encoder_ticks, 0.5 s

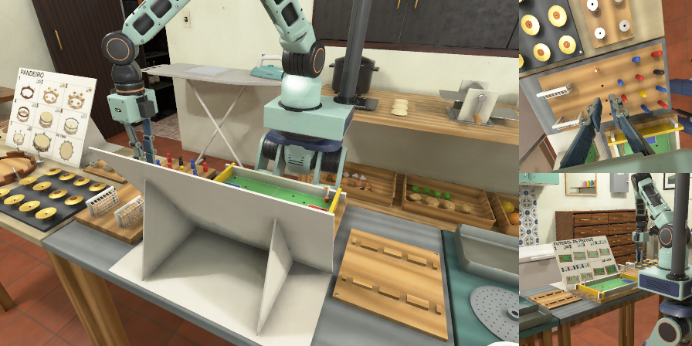R joints 10 41 -32 96 27 52 37, 466 -287 934, 0 1 -100, -100 1 0, 19. Torso joints 379. Base. Camera 960 274 1296, -79 -36 -50, -42 91 1
2167,2511,1681,3138,2355,2637,2465,19,379,0,0,2048

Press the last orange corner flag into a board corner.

2263,2605,1704,3032,2375,2644,2412,23,379,0,0,2048
